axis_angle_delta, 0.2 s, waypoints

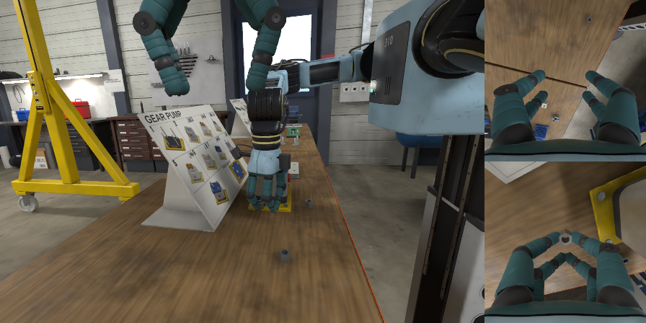R 366 116 51, 0 0 -100, -36 -93 0, 11, tips 19 -13 130, 19 14 130, -19 6 130, -19 -5 130. L 380 377 310, 0 0 -100, -96 -27 0, 57, tips 18 37 131, 19 -36 131, -19 -37 131, -19 37 131. Base. Camera 305 603 294, 22 -94 -27, -98 -22 -5

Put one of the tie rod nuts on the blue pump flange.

right position: -1.1 -2.5 5.0; rotation: -0.24 0.50 -0.83 0.2; gripper: 0.0; thumb: 0.0 1.3 -0.5; index: 0.0 -2.1 -1.0; middle: 0.0 -1.9 -1.0; ring: 0.0 1.9 -1.0
left position: 0.0 0.0 0.0; rotation: 0.44 -0.31 -0.84 0.3; gripper: 5.8; thumb: 0.0 0.1 0.0; index: 0.0 0.0 0.0; ring: 0.0 0.1 0.0
base: 0.0 -0.1 0.0
